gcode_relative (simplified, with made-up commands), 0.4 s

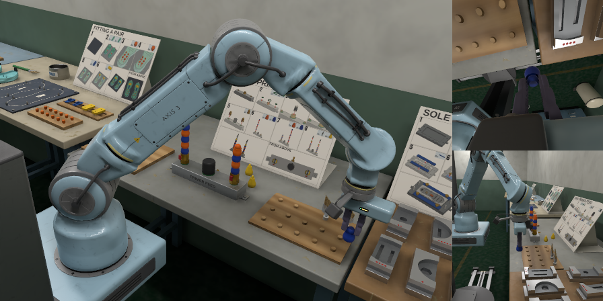R 382 -463 136, 0 0 -100, -1 -100 0, 17. Base. Camera -342 -562 662, 76 45 -47, 54 -84 7

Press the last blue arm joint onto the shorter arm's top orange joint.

G91 G1 X8.0 Y21.5 Z63.0 A0.0 B0.0 C0.0 S8.1
